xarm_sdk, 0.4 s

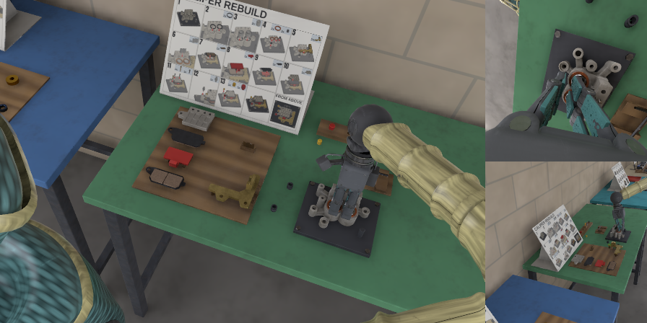R 649 -341 72, -20 -5 -98, 97 15 -21, 14. Base. Camera -6 -359 971, 57 24 -78, 46 -88 7
arm.set_servo_cartesian([649.2, -341.0, 72.2, -168.0, 1.3, 98.8])
arm.set_gripper_position(105)
base.move(0.0, 0.0, 0.0)

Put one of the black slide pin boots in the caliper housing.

arm.set_servo_cartesian([647.5, -341.2, 77.7, -167.9, 1.2, 98.8])
